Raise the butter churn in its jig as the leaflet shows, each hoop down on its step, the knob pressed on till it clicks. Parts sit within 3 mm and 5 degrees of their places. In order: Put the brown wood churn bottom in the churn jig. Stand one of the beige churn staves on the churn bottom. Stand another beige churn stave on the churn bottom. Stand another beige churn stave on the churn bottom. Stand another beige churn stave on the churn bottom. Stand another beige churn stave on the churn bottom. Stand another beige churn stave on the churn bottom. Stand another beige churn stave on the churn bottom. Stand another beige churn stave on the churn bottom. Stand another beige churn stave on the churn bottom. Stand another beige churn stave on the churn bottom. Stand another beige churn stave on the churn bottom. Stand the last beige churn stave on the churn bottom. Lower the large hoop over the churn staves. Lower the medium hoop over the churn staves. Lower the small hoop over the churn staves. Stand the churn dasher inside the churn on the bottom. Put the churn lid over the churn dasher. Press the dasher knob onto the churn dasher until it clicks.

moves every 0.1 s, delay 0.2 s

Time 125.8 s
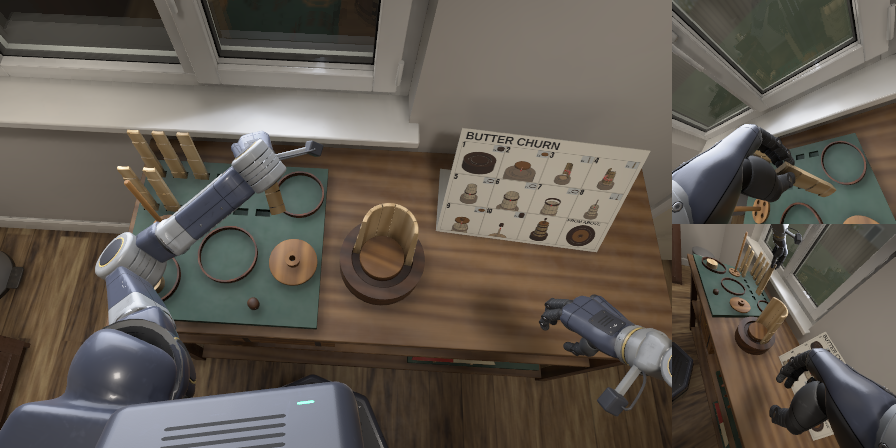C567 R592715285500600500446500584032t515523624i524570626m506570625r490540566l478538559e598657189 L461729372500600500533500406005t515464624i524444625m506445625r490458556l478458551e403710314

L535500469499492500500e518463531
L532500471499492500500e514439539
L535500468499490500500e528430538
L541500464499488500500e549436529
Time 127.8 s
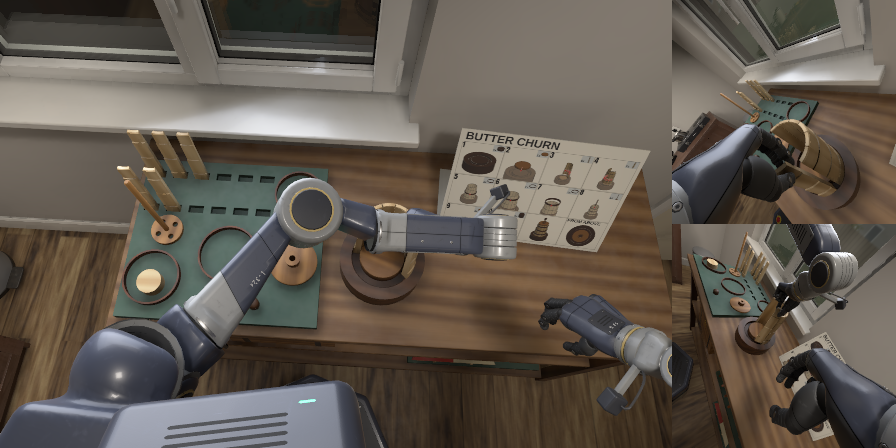C567 R592716285500600500446500584032t515523624i524570626m506570625r490540566l478538559e598657189 L536733336500600499582500443005t515464624i524444625m506445625r490458556l478458551e484664318

hold
hold
hold
L498499499
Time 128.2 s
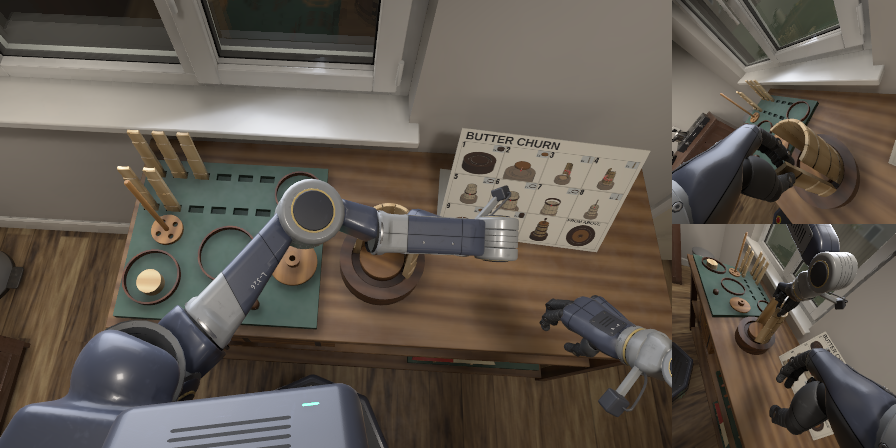C567 R592716285500600500446500584032t515523624i524570626m506570625r490540566l478538559e598657189 L536733335499600500582500443005t515464624i524444625m506445625r490458556l478458551e484664318

L497499499
Lt501478491i497513495
hold
hold
L497503501500501500500
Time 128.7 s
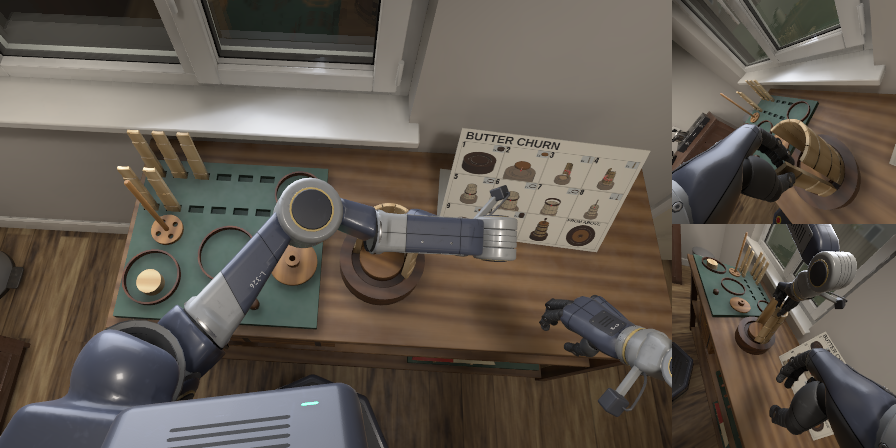C567 R592716285500600500446500584032t515523624i524570626m506570625r490540566l478538559e598657189 L536733335499600500582500443005t515464624i524444625m506445625r490458556l478458551e483664318

L496507503
L495508504
L496508503500499500500
L497507502500498500500
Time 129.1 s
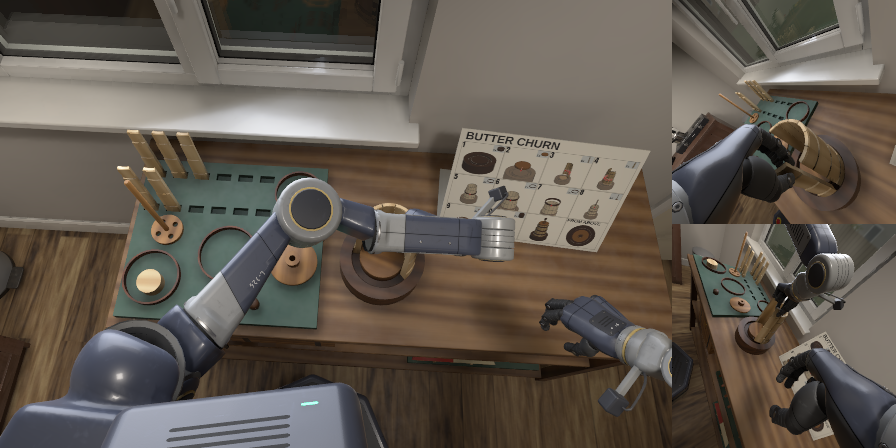C567 R592716285500600500446500584032t515523624i524570626m506570625r490540566l478538559e598657189 L535735336499600500582500443005t514464624i524445625m506445625r490458556l478458551e483664319

L499506502500497500500
L500506502500495500500
L501506501500494500500
L501505500500494500500
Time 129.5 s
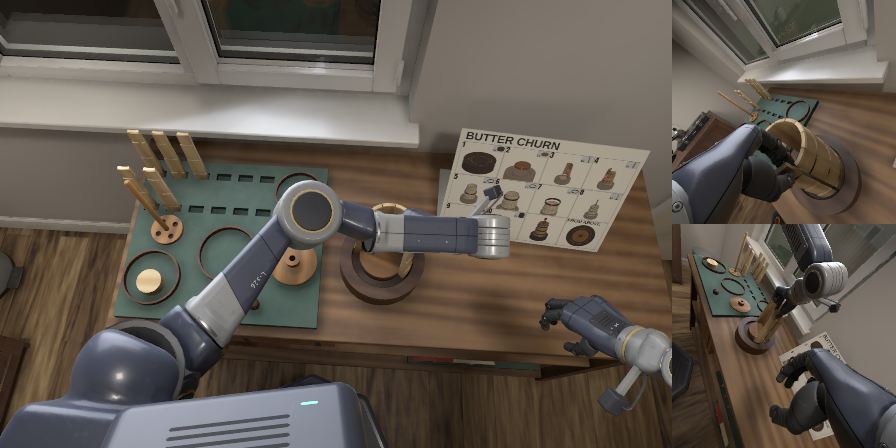C567 R592716285500600500446500584032t515523624i524570626m506570625r490540566l478538559e598657189 L535738338499600499583500445005t514464624i524445625m506445625r490458556l478458551e483667318

L501504500501494500500
L500504499
L499504499500499500500
hold
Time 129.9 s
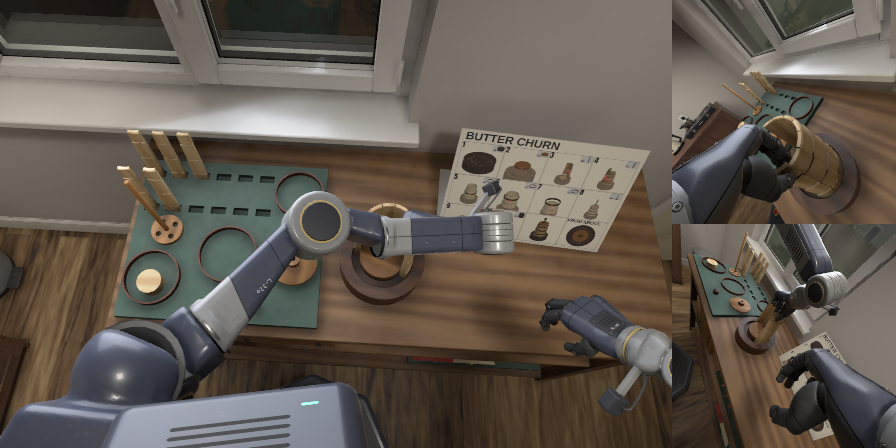C567 R592716285500600500446500584032t515523624i524570626m506570625r490540566l478538559e598657189 L536741338499600500588501453005t514464624i524445625m506445625r490458556l478458551e486670315

hold
L498500499
Lt503477491
Lt502482494i498509497m500509496
Lt501494498i499503499m500503499
L499499499t500501500i500499500m500499500
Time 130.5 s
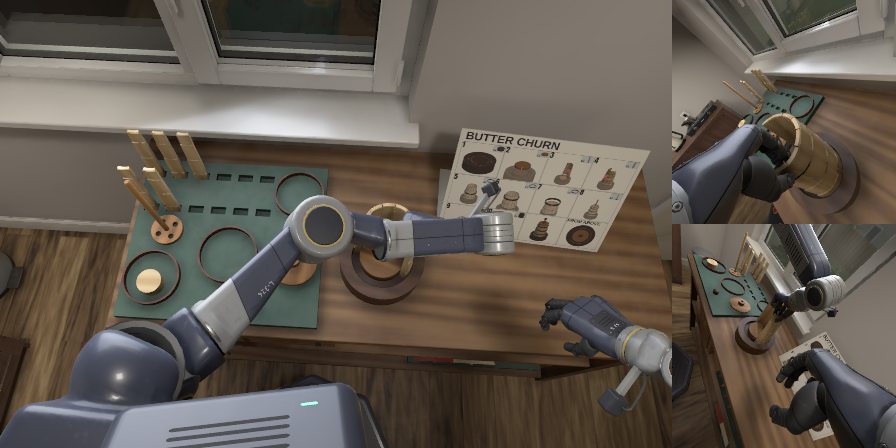C567 R592716285500600500446500584032t515523624i524570626m506570625r490540566l478538559e598657189 L536742338499600500589501454005t514465624i524445625m507445626r490458556l478458551e487671315

Lt500502500i500498500m499498500
L498497500t500503500i500497500m499497500
L498489500t500504500i500496500m500496500
L497479500t500511500i500488500m500487500r500500503l500502504
L492473503500501500500t500508500r500501504l500501503e492482509
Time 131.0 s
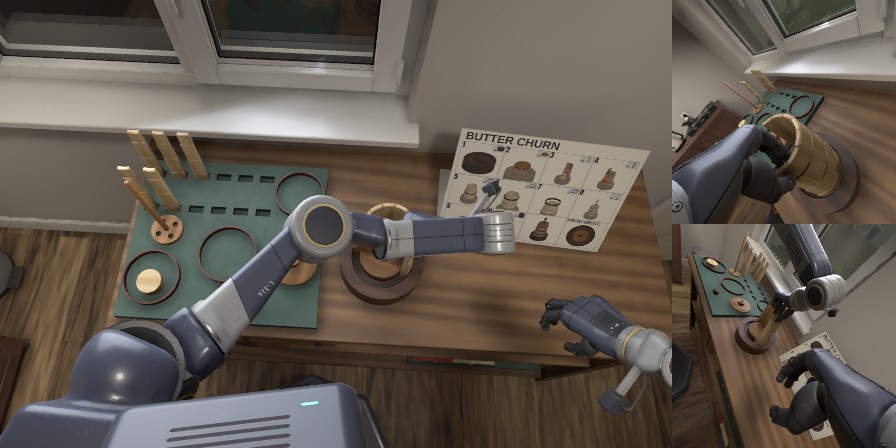C567 R592716285500600500446500584032t515523624i524570626m506570625r490540566l478538559e598657189 L536741338498600499589501454011t514468624i524442625m506442626r490458556l478458551e487671315

L483473507500504500500i500491500m500492500r500500505l501502506e483478515
L467483516500508500500t501501500r500500504e466480526
L452495525500511500500r500500504l500500503e452484532
L446499529500512500500l500500502e444487530
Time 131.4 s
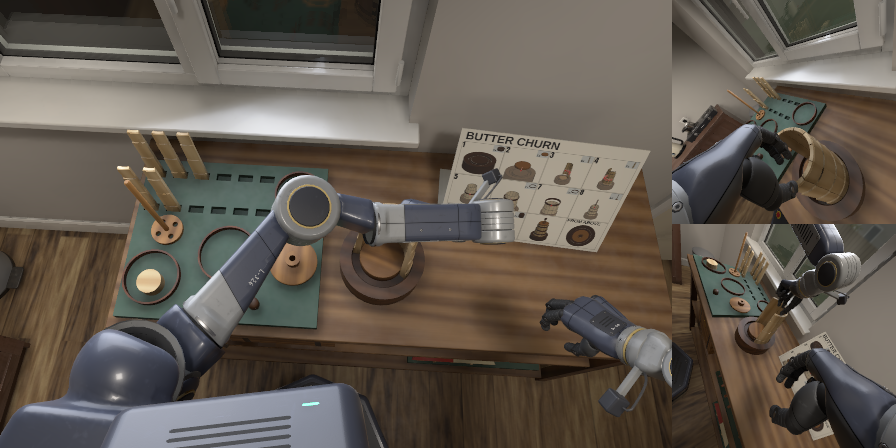C567 R592716285500600500446500584032t515523624i524570626m506570625r490540566l478538559e598657189 L531731341499600500586501450031t514476624i524431625m506430626r490458561l479460556e482663319

L445499529500513500500l500500502e444487524
L446499527500514500500r500500502e445485517
L446500527500513500500r500501501e444487512
L446500527499513500500r500501501e443488507
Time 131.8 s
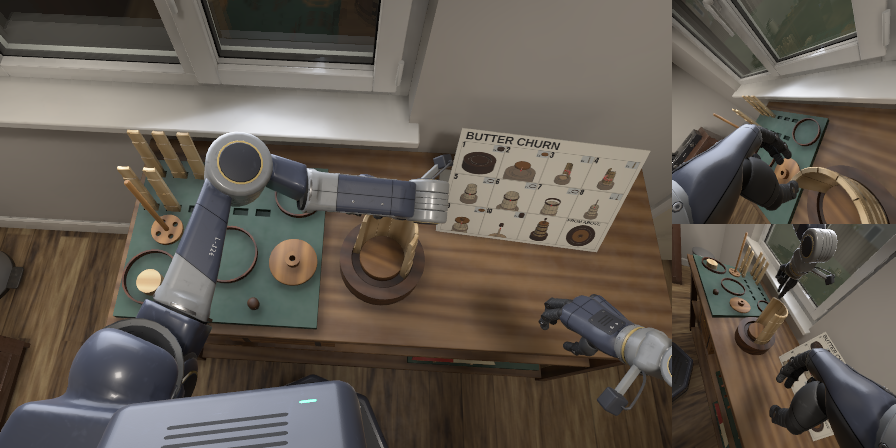C567 R592716285500600500446500584032t515523624i524570626m506570625r490540566l478538559e598657189 L508730354499600500575501434031t515476624i524430625m506430626r490458564l479461559e459657332

L446500527500513500500r500501501e443488502
L446501526500513500500e446490497
L446501526500513500500e446490492
L445502527500513500500e447491488
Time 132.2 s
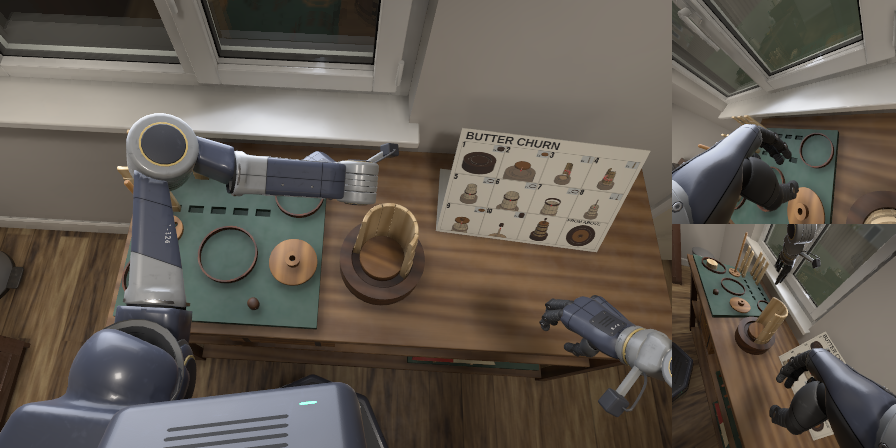C567 R592716285500600500446500584032t515523624i524570626m506570625r490540566l478538559e598657189 L486731366499600500561501420031t515476624i524430625m506430626r490459565l479461559e433651335

L445502527500513500500
L446503526500513500500e446508482
L447503527500513499500e446518479
L447503528500513499500e452519477
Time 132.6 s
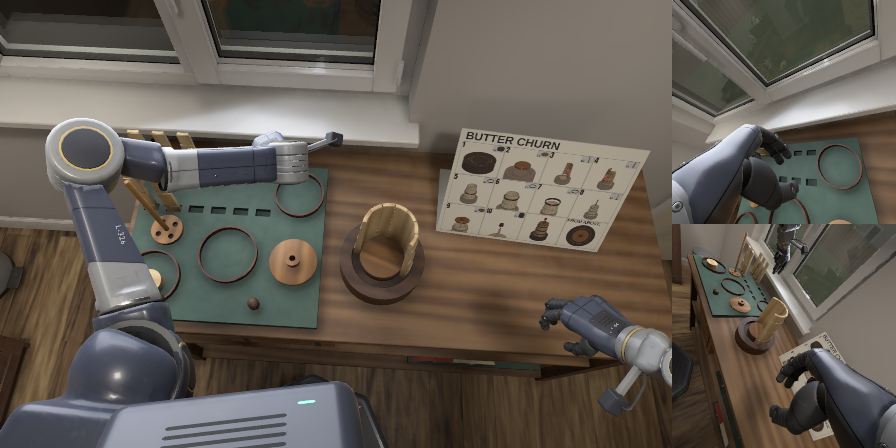C567 R592716285500600500446500584032t515523624i524570626m506570625r490540566l478538559e598657189 L462732378499600500543500410031t515476624i524430625m506430626r490460566l479461559e410647330

L446503528501513500500e462512477
L447503527501513500500e468508477
L447503527500513500500e475507480
L447502527500513500500e480509483
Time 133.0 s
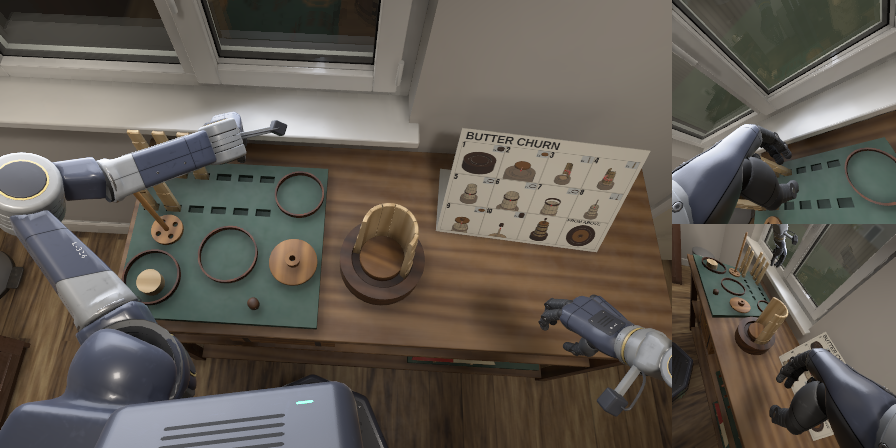C567 R592715285500600500446500584032t515523624i524570626m506570625r490540566l478538559e598657189 L436734392499600500522500403031t515476624i524430625m506430626r490460566l479461559e385654318

L447503527501513500500e485511487
L448502527501513500500e489517491
L452504524500512500500e493523495
L466508516501509500500e497522499
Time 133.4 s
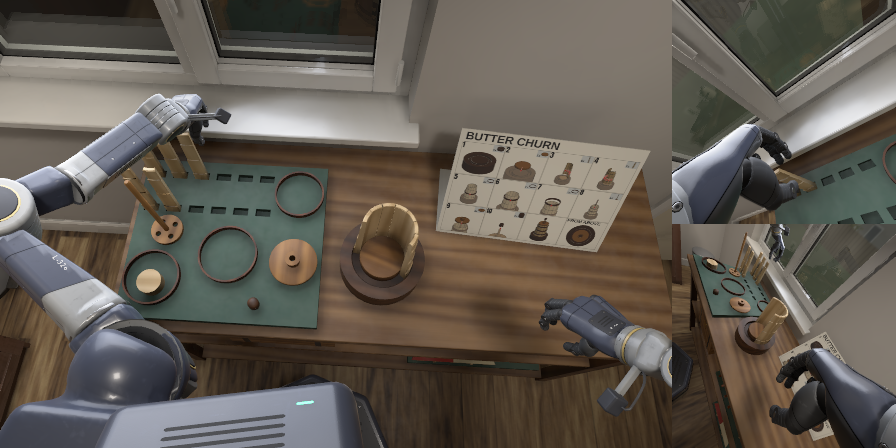C567 R592716285500600500446500584032t515523624i524570626m506570625r490540566l478538559e598657189 L416735403499600500505500400031t515476624i524430625m506430626r490460566l479461559e379657313

L481512509501506500500
L493509503
L499502500
L501499498
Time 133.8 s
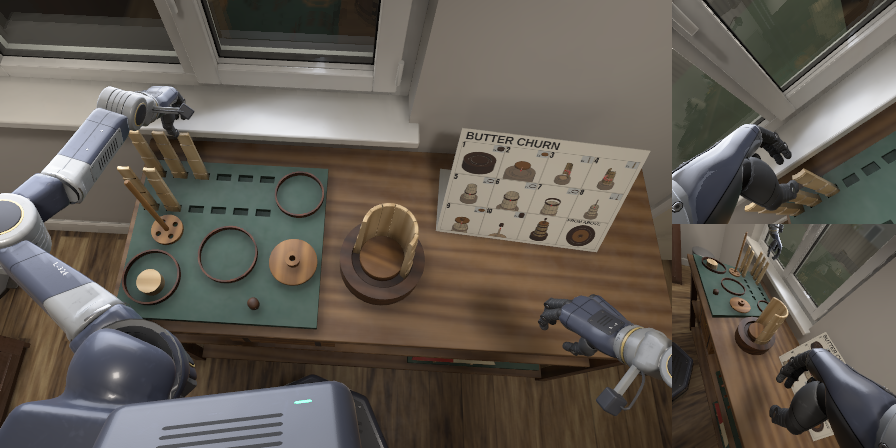C567 R591715285500600500446500584032t515523624i524570626m506570625r490540566l478538559e598657189 L403739409500600499494499400031t515476624i524430625m506430626r490460566l479461559e377666311

hold
hold
hold
hold
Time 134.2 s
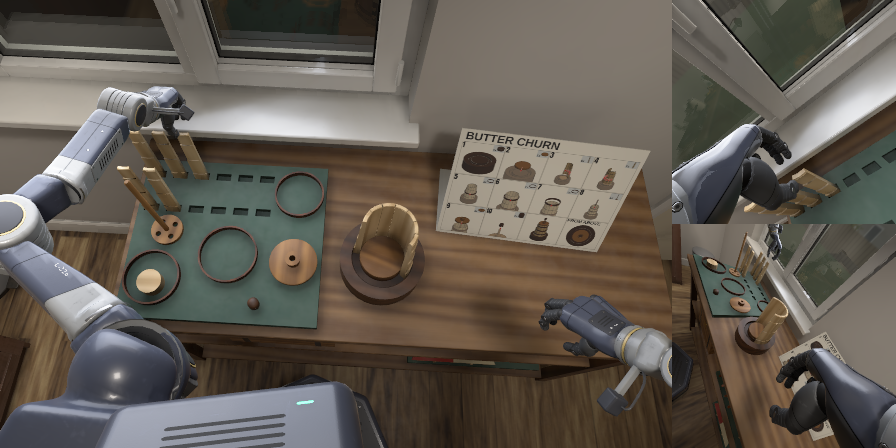C567 R592715285500600500446500584032t515523624i524570626m506570625r490540566l478538559e598657189 L403739409500600500494500400031t515476624i524430625m506430626r490460566l479461559e377667311

hold
hold
L502499499
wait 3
L500508499
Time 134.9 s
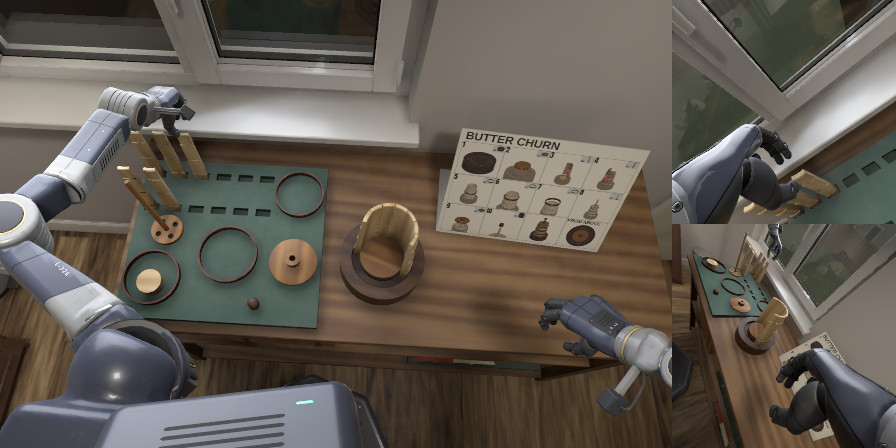C567 R592715285500600500446500584032t515523624i524570626m506570625r490540566l478538559e598657189 L404739409500600500494500400031t515476624i524430625m506430626r490460566l479461559e377667312

L501517499
L501523499
L500523500
L500521499
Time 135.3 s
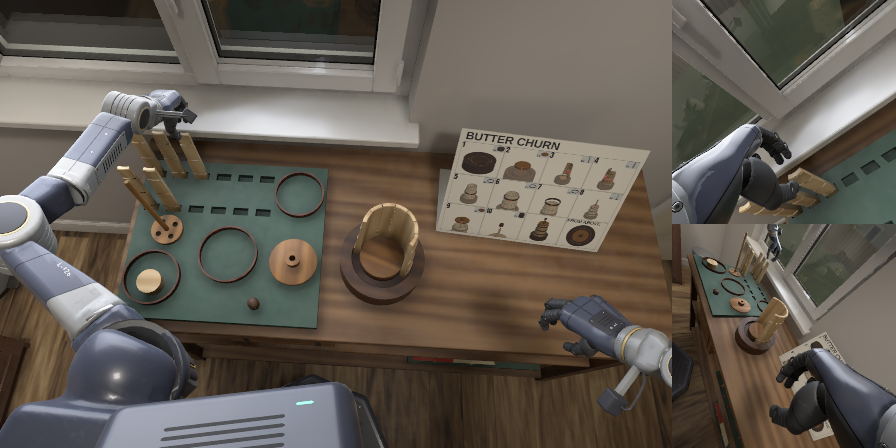C567 R592715285500600500446500584032t515523624i524570626m506570625r490540566l478538559e598657189 L404744409500600500494500400031t515476624i524430625m506430626r490460566l479461559e378671312

L500517499e504508502
L500509498e503503503
L500502499
hold
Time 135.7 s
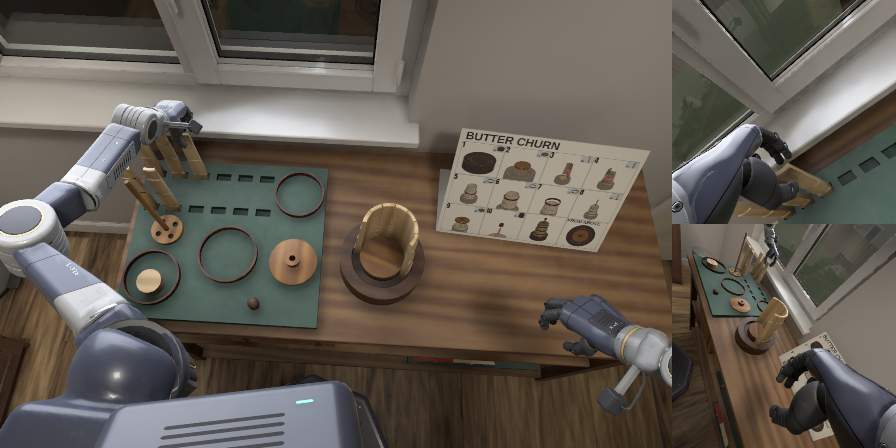C567 R592715285500600500446500584032t515523624i524570626m506570625r490540566l478538559e598657189 L404752410500600500494500400031t515476624i524430625m506430626r490460566l479461559e380675313

hold
Lt500495500i500504500m500505500
Li500505500m500506500
Lt500495500i500505500m500506500
Lt500495500i500505500m500506499
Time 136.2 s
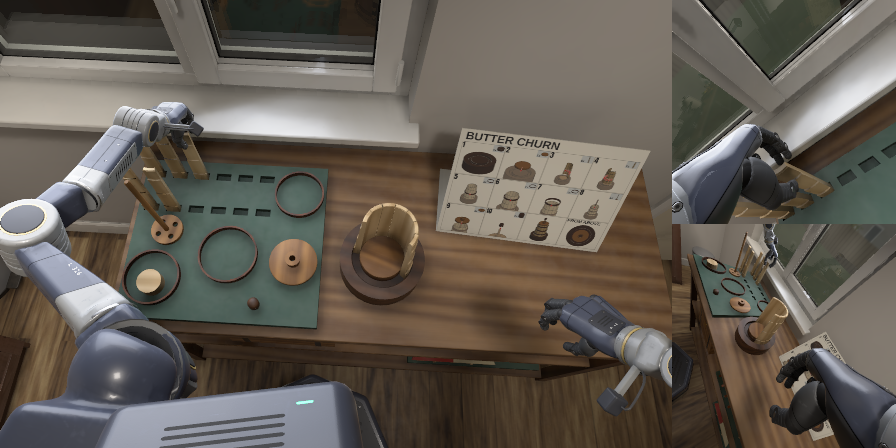C567 R592715285500600500446500584032t515523624i524570626m506570625r490540566l478538559e598657189 L404753410500600500494500400025t515473624i524433625m506434626r490460566l479461559e380675313

Lt500496500i500505500m500506500
Lt500496500i500505500m500506500
Lt500496500i500506500m500505500
Lt500495500i500506500m500506500
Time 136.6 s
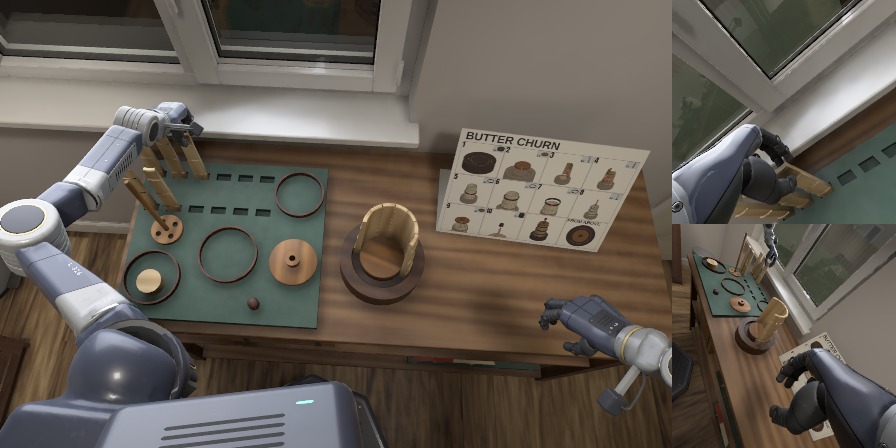C567 R592715285500600500446500584032t515523624i524570626m506570625r490540566l478538559e598657189 L404753410500600500494500400014t515468625i524438626m506440626r490460566l479461559e380675313

Lt500495500i500506500m500506500
Lt499500500m500501500
Lt500491497i499504498m500504497r500500499
Lt502481493i498507496m500507495r500500497l500500497
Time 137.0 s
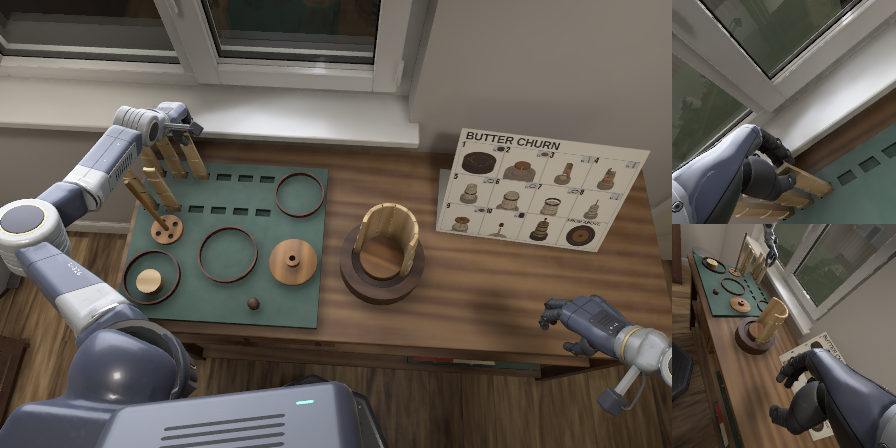C567 R592715285500600500446500584032t515523624i524570626m506570625r490540566l478538559e598657189 L404753410500600500494500400007t515467625i525444626m506445627r490460566l479461559e380675313

Lt503474490i497509496m499511494l501500497
Lt503477491i497510496r500500497
Lt503477491i498511496r500500497l501499498
Ll500500498
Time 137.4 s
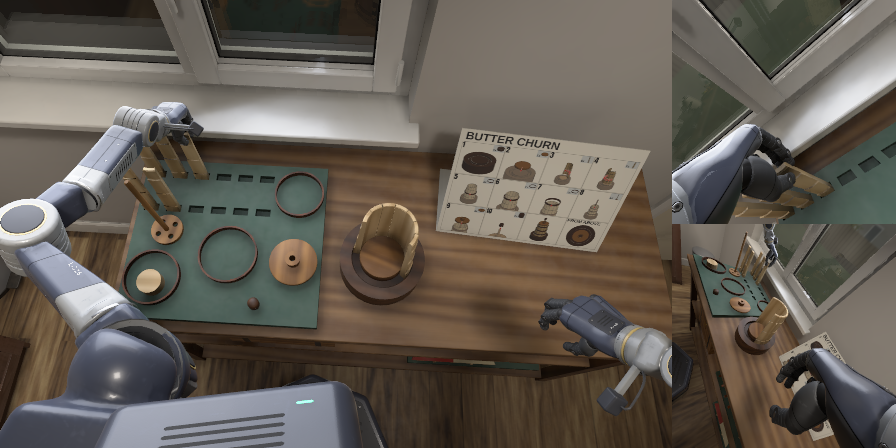C567 R592716285500600500446500584032t515523624i524570626m506570625r490540566l478538559e598657189 L404753410500600500494500400005t515464624i524444625m506445625r490460563l479461557e380675313

Lr500500497l500500498
Lr500500497l500500498
hold
Lr500499497l500499498
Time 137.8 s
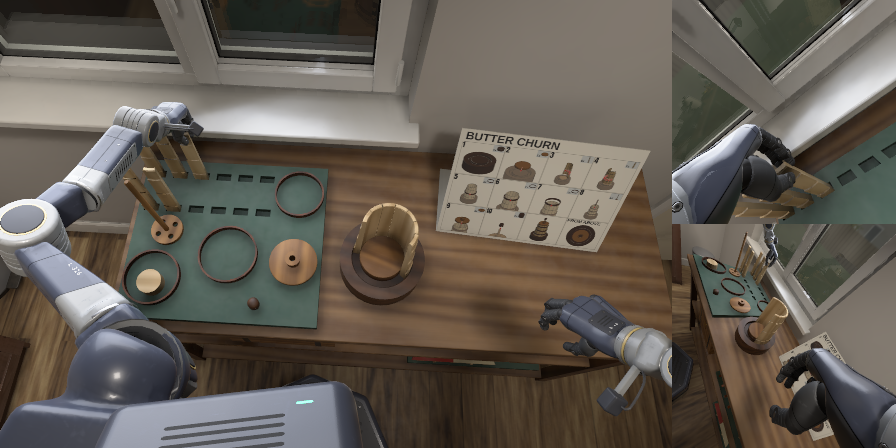C567 R592715285500600500446500584032t515523624i524570626m506570625r490540566l478538559e598657189 L404753410500600500494500400005t515464624i525444625m505445625r491460559l479460554e380675313

hold
hold
L499491499r499499499l500499499
L499482499
L500473498
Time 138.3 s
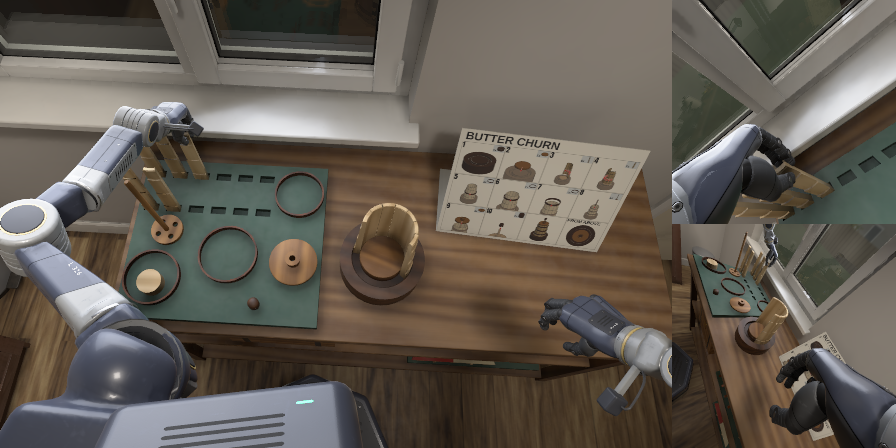C567 R592716285500600500446500584032t515523624i524570626m506570625r490540566l478538559e598657189 L404752410500600500494500400005t515464624i525444625m505445625r490459557l478459552e379674313

L501466497r500498499e496478497
L503458494500499500500
L510456489
L527468478500497500500
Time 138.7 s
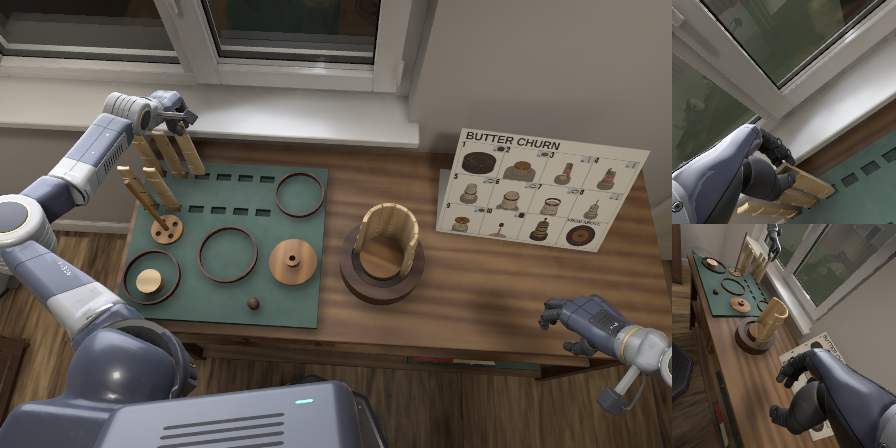C567 R592715285500600500446500584032t515523624i524570626m506570625r490540566l478538559e598657189 L404738409500600500494500400005t515464624i525444625m505445625r490457556l478458551e377665311

L541483469500495500500e501469496
L549494463499494500500e507472502
L551498462499494500500e510480506
L552501462500494500500e508499509
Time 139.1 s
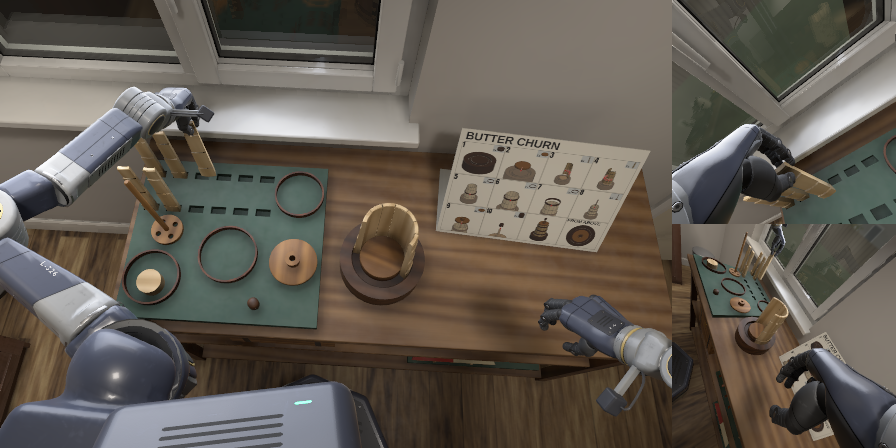C567 R591716285500600500446500584032t515523624i524570626m506570625r490540566l478538559e598657189 L417729399499600500499500400005t515464624i525444625m505445625r490457556l478458551e376655309

L551501463500493499500i496512495e510508513
L551500463500493499500e516505518
L550499462499494500500e522502522
L550499462499494500500e528502525
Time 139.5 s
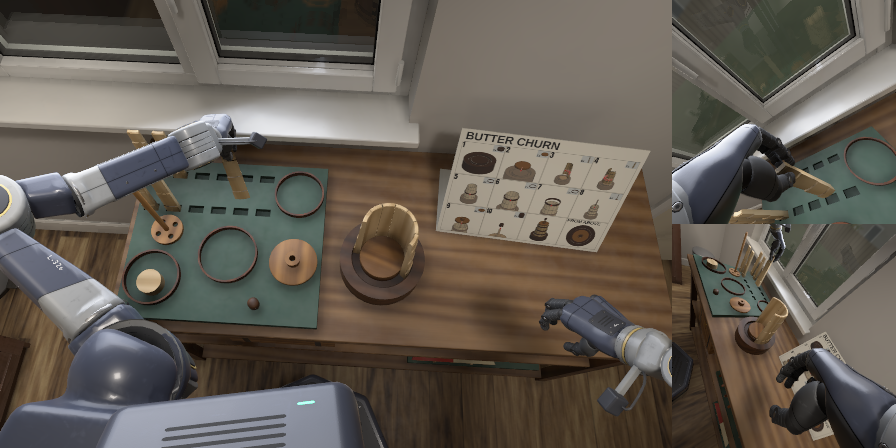C567 R592716285500600500446500584032t515523624i524570626m506570625r490540566l478538559e598657189 L440729383500600500509500400005t515464624i524444625m505445625r490457556l478458551e380652312

L550499463500494500500e534502527
L550500462500494500500e539503528
L550500462499494500500e546506528
L550500462499494500500e552507526
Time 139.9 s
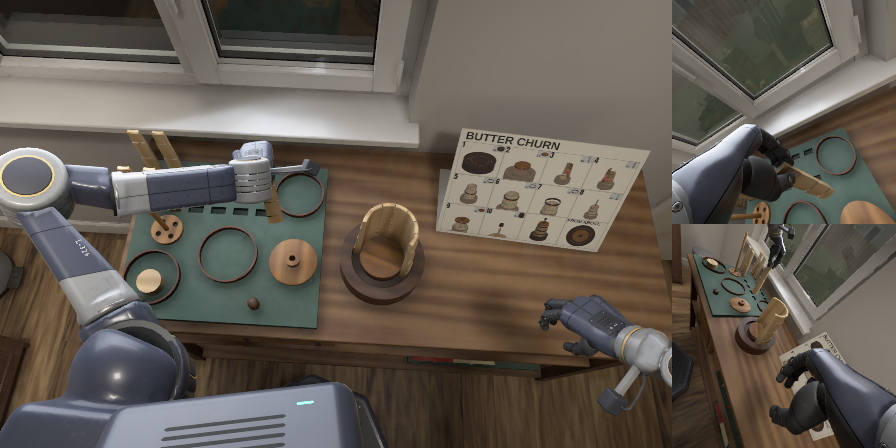C567 R592716285500600500446500584032t515523624i524570626m506570625r490540566l478538559e598657189 L462729367499600501518501402005t515464624i523444625m505445625r490457556l478458551e391653322

L550500463500494500500e557509523
L550500463500494500500e562505518
L550500464499494500500e565505512
L551500465499494500500e567507505
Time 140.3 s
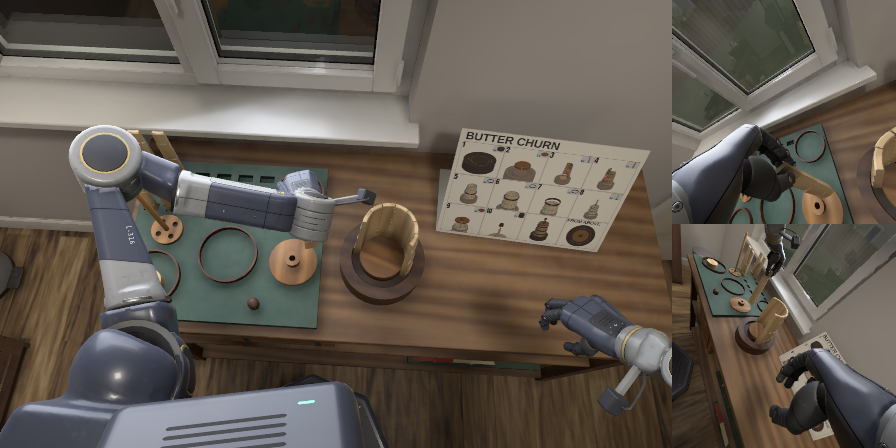C567 R592715285500600500446500584032t515523624i524570626m506570625r490540566l478538559e598657189 L484729351500600500527501404005t515464624i523444625m505445625r490457556l478458551e413656333

L552501466500494499500e566511499
L552502466500494499500e564512493
L552502467500494500500e565508486
L550503473500495500500e560506481
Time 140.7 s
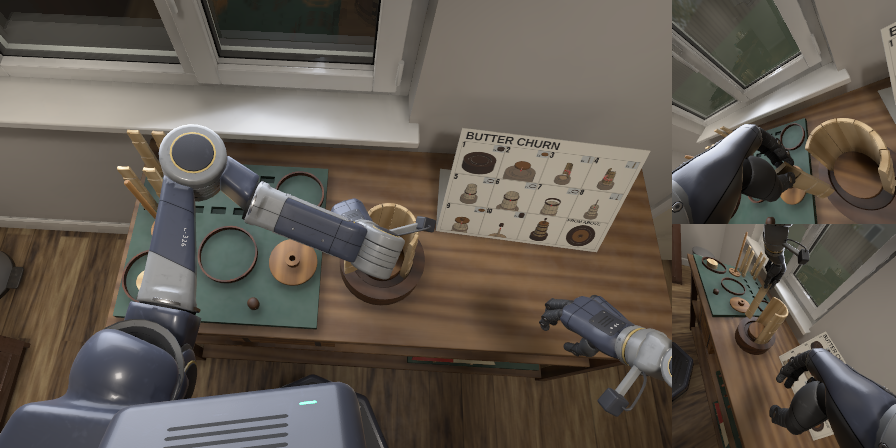C567 R592716285500600500446500584032t515523624i524570626m506570625r490540566l478538559e598657189 L507730336500600500536500407005t515464624i523444625m505445625r490457556l478458551e442659336

L545504482500496500500t502478491e548505480
L530505499
L514504513500499499500
L503503513
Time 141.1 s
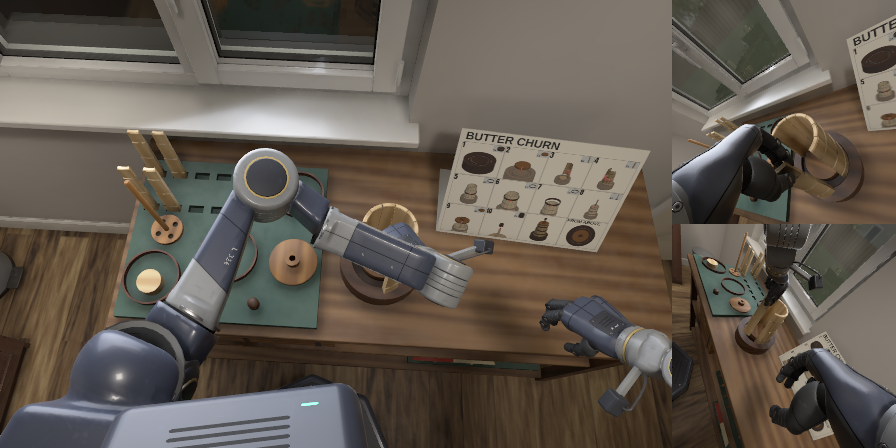C567 R592716285500600500446500584032t515523624i524570626m506570625r490540566l478538559e598657189 L528732326499600500543500410005t515464624i523444625m505445625r490457556l478458551e468662329

L498501505
hold
hold
hold
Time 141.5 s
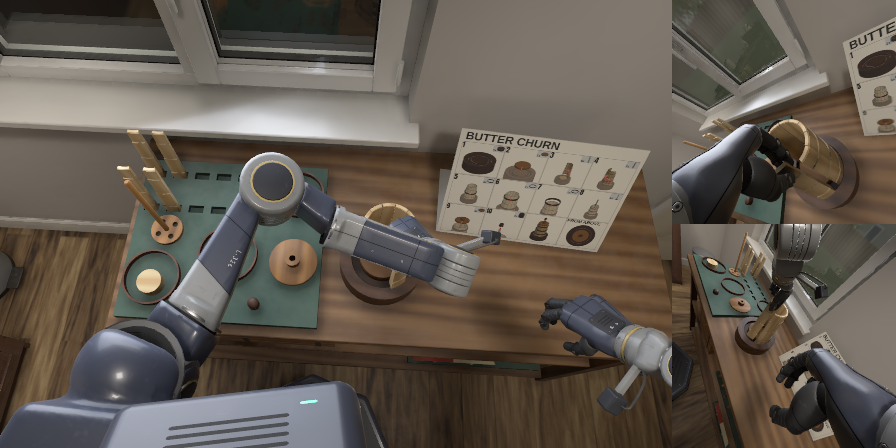C567 R592716285500600500446500584032t515523624i524570626m506570625r490540566l478538559e598657189 L530733330500600500543500410005t515464624i523444625m505445625r490457556l478458551e470663328

hold
hold
hold
hold
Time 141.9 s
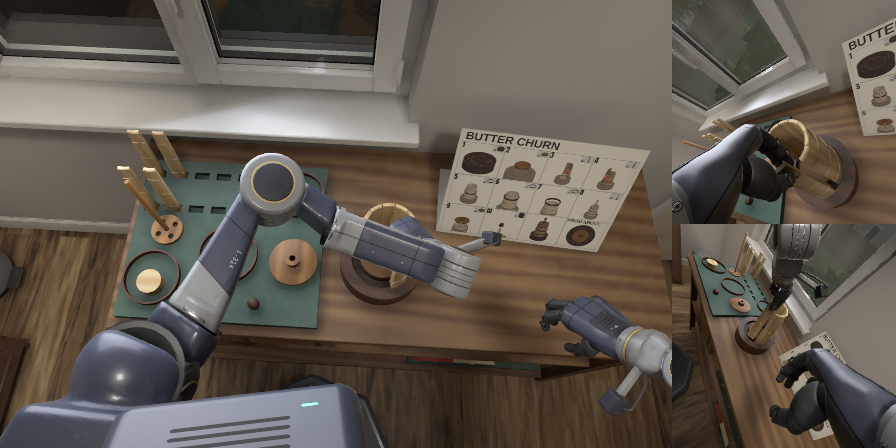C567 R592716285500600500446500584032t515523624i524570626m506570625r490540566l478538559e598657189 L531733330500600500543500410005t515464624i523444625m505445625r490457556l478458551e470663328

Lt501478491
hold
hold
hold
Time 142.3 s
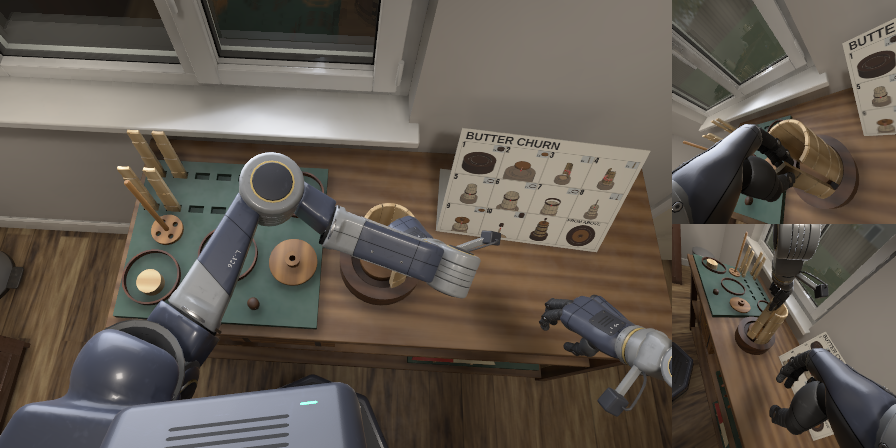C567 R592716285500600500446500584032t515523624i524570626m506570625r490540566l478538559e598657189 L530733330500600500543500410005t515464624i523444625m505445625r490457556l478458551e470663328

L497500499
hold
hold
hold
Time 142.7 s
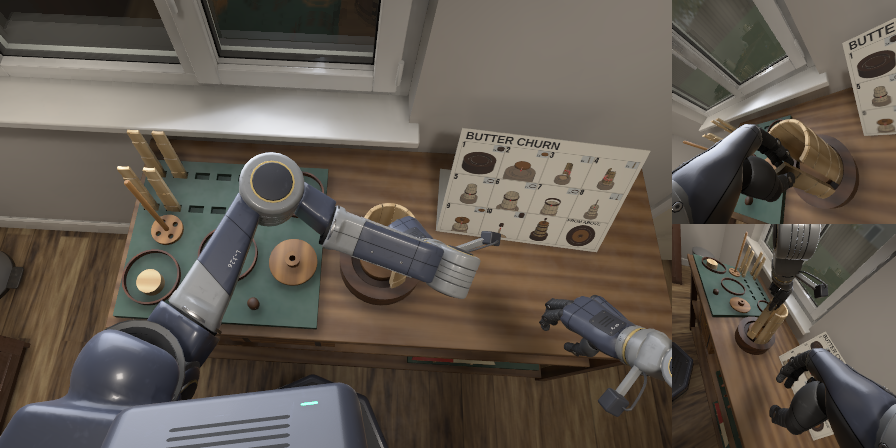C567 R592716285500600500446500584032t515523624i524570626m506570625r490540566l478538559e598657189 L530733330500600500543500410005t515464624i523444625m505445625r490457556l478458551e470663328

L499503502500502500500
L499507505500503500500
L498508505
L498508504501501499500
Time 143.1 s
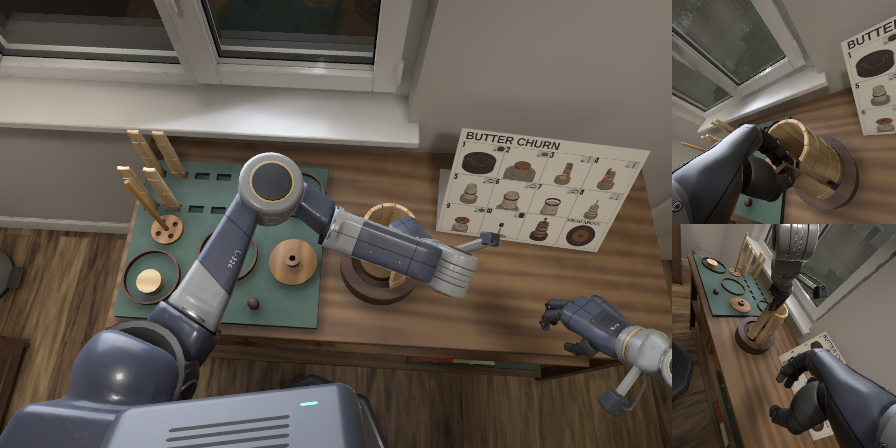C567 R592716285500600500446500584032t515523624i524570626m506570625r490540566l478538559e598657189 L530734331499600500541500409005t515464624i523444625m505445625r490457556l478458551e470664328

L498508503501500500500
L499507501501498500500
L501506500501495500500
L502506500501493500500
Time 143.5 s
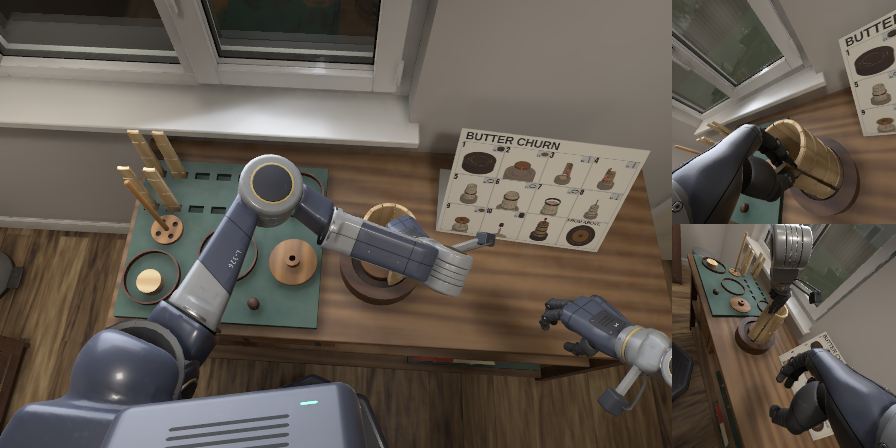C567 R592716285500600500446500584032t515523624i524570626m506570625r490540566l478538559e598657189 L530738333499600501541501409005t515464624i523444625m505445625r490457556l478458551e469666328

L502506499500494500500
L501505500500494500500e508502495
L500504500
L499504499
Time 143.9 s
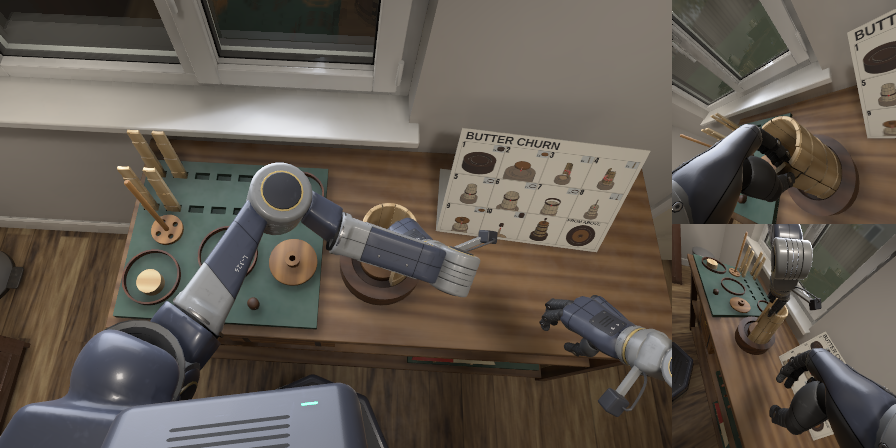C567 R592716285500600500446500584032t515523624i524570626m506570625r490540566l478538559e598657189 L531741333499600501549502413005t515464624i523444625m505445625r490457556l478458551e472669326

L499503499
hold
hold
Lt500483494i499509497m500508496
L498499499t500494498i500503499m500503499
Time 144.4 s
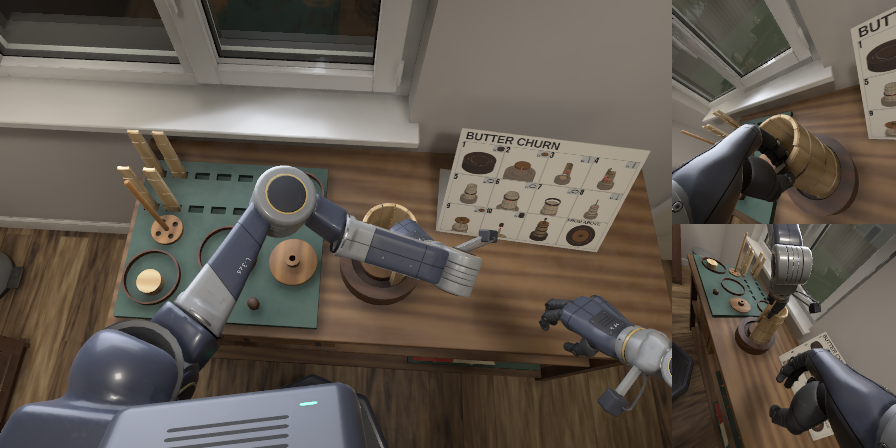C567 R592716285500600500446500584032t515523624i524570626m506570625r490540566l478538559e598657189 L532742333499600502551502414005t515464624i523444625m505445625r490457556l478458551e474669325

Lt500501500i500499500m500499500
L499498499t500502500i499498500m500498500
L499489500t500503500i499496500m500497500
L497478500t500504500i500496500m500496500
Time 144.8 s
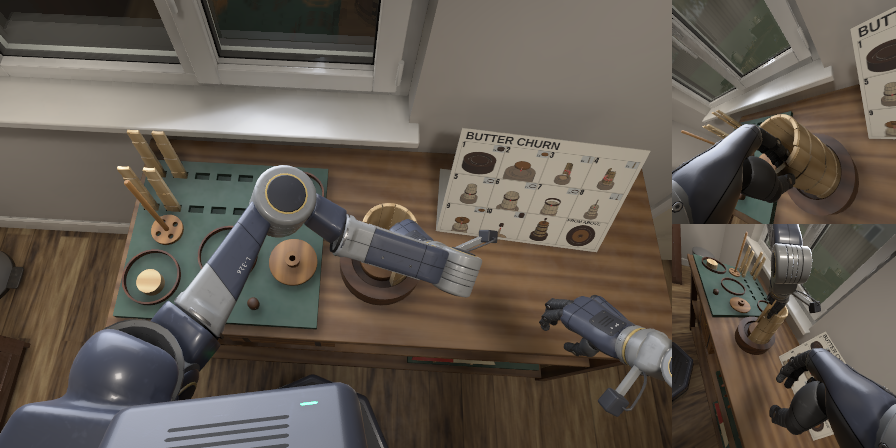C567 R592716285500600500446500584032t515523624i524570626m506570625r490540566l478538559e598657189 L532742333499600502551502414008t515466624i523443626m506444626r490457556l478458551e473669326

L492472502t500511500i500489500m500487500r500502504l500501501
L484472505500501500500t500509500i501490500r500501503l501502505e483483509
L466482511500504500500r500502507l500501504e466482516
L449493517500506500500r500501504l500501503e448487521
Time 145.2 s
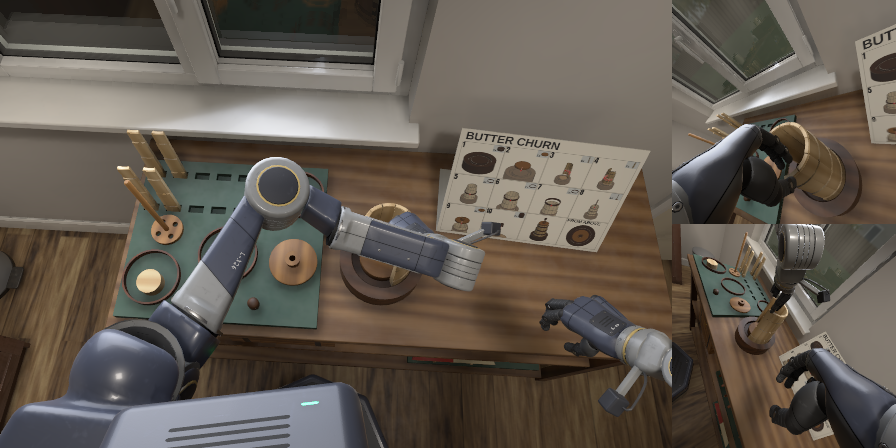C567 R592716285500600500446500584032t515523624i524570626m506570625r490540566l478538559e598657189 L530733334499600502550502414023t514473624i523435626m506436626r490458557l478459552e471665327

L440498520499507500500m501499500l500500502e439488519
L439499521499507500500r500500502e438490513
L440500520500507500500r500500502l500500502e436491507
L442501519500507500500e437488500
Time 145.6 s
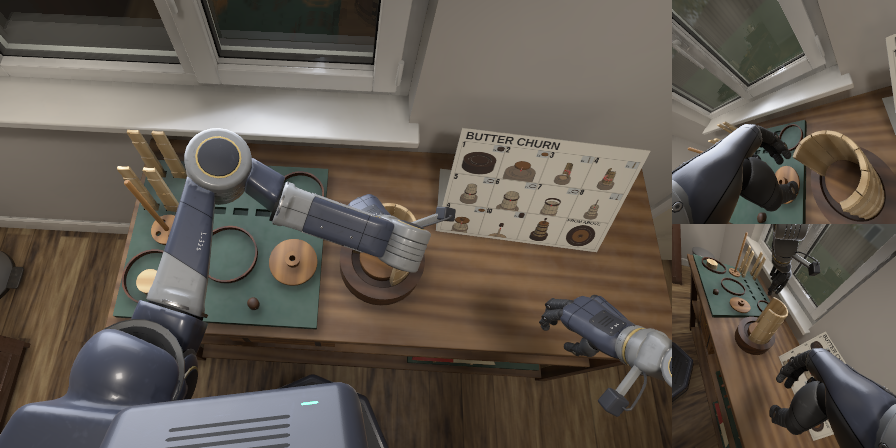C567 R592716285500600500446500584032t515523624i524570626m506570625r490540566l478538559e598657189 L508730341500600501542501409032t514477624i523430626m506430626r490459562l478460556e451659335

L442501519500506500500r500500502l500500502e435488494
L441501520500506500500e435489487
L441502520500507500500l501500501e437488480
L441503520499507501500r500501501e438493475
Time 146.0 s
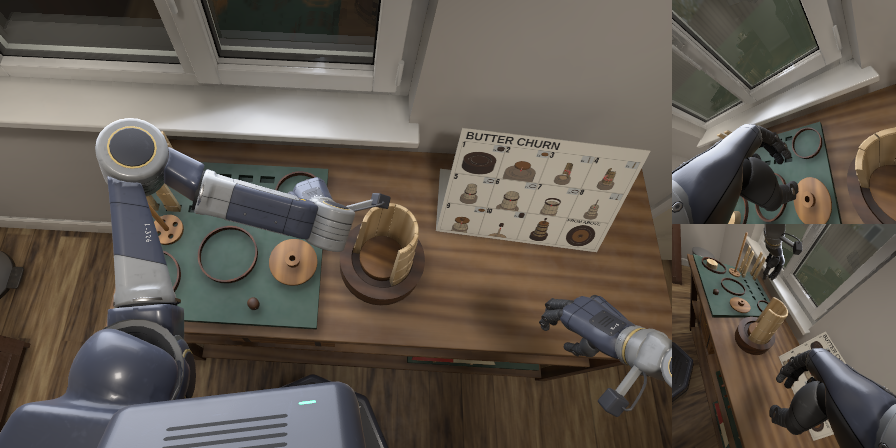C567 R592716285500600500446500584032t515523624i524570626m506570625r490540566l478538559e598657189 L483730350500600501533501406032t514477624i523430626m507430626r490459565l478460558e423654335

L441502520499506500500l501501501e437505469
L440502520500506500500
L441503520501507500500
L441503520500507500500e460493459
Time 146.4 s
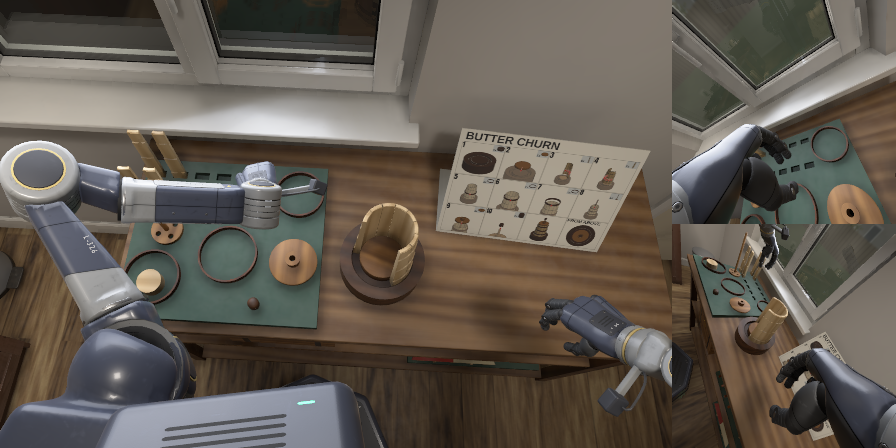C567 R592715285500600500446500584032t515523624i524570626m506570625r490540566l478538559e598657189 L458731359500600500523500403032t514477624i523430626m507430626r490460566l479461559e394651324

L442503520500507500500e469491461
L442503520500507500500e475492464
L442503520500506500500e480495468
L442502521501506500500e487494475
